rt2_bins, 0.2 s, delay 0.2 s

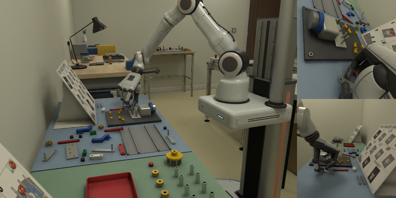R 481 -330 822, 6 -6 -100, 72 69 0, 2, tips 24 49 155, 26 82 157, 9 64 89, -15 60 80, -31 59 73. Base. Camera 804 1018 1264, -29 -92 -28, -95 31 -2

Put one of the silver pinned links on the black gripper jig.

0 128 128 128 128 128 128 237 128 128 128 128 129 128 128 127 133 128 127 133 128 127 132 128 128 128
